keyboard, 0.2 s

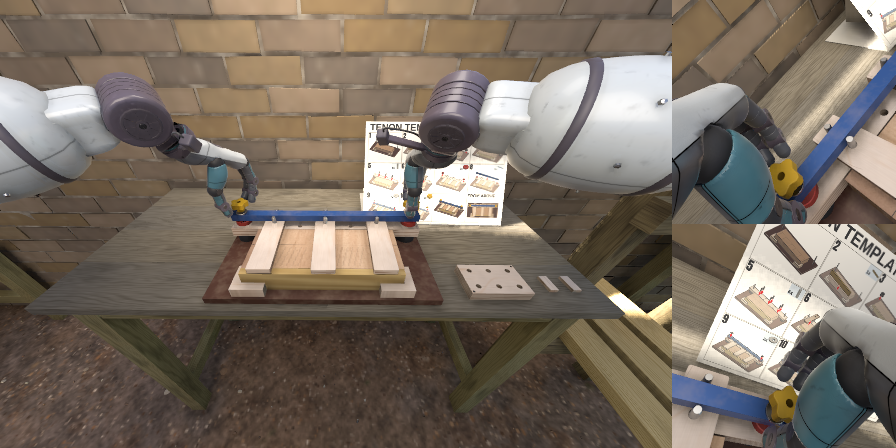R 184 290 475, 2 100 0, 25 0 97, 53, tips 21 21 153, 30 95 154, 6 95 154. L -242 290 477, 0 100 -1, -40 -1 -92, 52, tips 21 -22 153, 30 -94 155, 5 -95 154. Camera 420, 0 60 80, 100 0 0

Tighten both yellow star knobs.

R> s1 q18 x1 L> d1 q17
